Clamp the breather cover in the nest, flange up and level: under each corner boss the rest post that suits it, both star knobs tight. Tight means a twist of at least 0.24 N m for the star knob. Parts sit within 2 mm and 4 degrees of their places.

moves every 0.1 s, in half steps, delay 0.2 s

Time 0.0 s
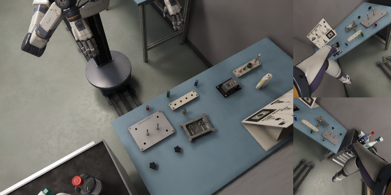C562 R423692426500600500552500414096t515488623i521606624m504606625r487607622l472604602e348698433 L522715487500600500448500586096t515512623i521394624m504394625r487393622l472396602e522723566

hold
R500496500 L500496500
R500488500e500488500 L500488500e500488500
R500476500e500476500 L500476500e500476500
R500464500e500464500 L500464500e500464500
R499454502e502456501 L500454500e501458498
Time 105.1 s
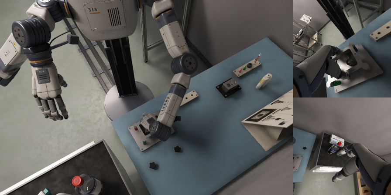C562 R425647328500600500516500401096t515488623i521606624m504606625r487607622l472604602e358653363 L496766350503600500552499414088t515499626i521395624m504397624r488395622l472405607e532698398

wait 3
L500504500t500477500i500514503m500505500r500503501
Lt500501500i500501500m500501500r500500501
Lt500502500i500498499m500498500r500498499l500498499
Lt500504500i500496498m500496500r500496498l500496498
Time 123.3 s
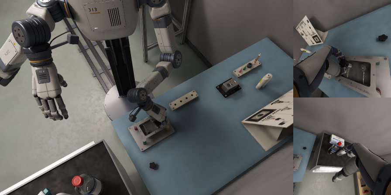C562 R425647328500600500516500401096t515488623i521606624m504606625r487607622l472604602e358653363 L502757351501600500408501538025t516471624i524432625m506432625r490457556l478458551e521727430

L500504500
L500504500
L500504500
hold
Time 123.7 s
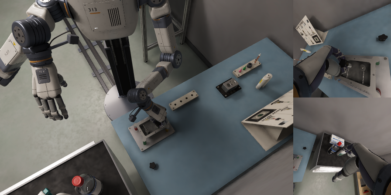C562 R425647328500600500516500401096t515488623i521606624m504606625r487607622l472604602e358653363 L502758351501600500408501538025t516471624i524432625m506432625r490457556l478458551e521727431

hold
hold
L500502500
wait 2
L500502500500514500500
L502504501500528500500
L502504501500544500500
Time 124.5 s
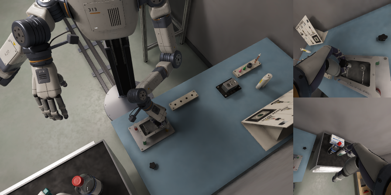C562 R425647328500600500516500401096t515488623i521606624m504606625r487607622l472604602e358653363 L501758351501600500408501539024t516471624i524432625m506432625r490457556l478458551e522727431

L501504503500558500500
L501504503500564500500e573480529
L502504501502566501500
L502504501502566501500
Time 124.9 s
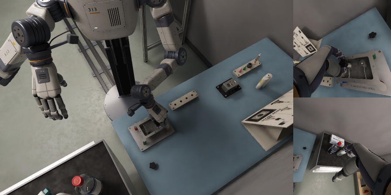C562 R425647329500600500516500401096t515488623i521606624m504606625r487607622l472604602e358653363 L501758352501600500427501568024t516471624i524432625m506432624r490457556l478458551e533725436

L502504501499566502500
L502504501499566502500
L502504501500566500500
L503504499502566501500
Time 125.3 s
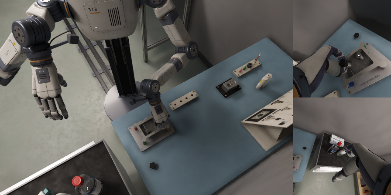C562 R425647329500600500516500401096t515488623i521606624m504606625r487607622l472604602e358653363 L502758352501600499466501594024t516471624i524432625m506432624r490457556l478458551e547719441

L503504499502566501500e558448498
L503504499500566500500
L502504501500564500500
L501504498501564503500
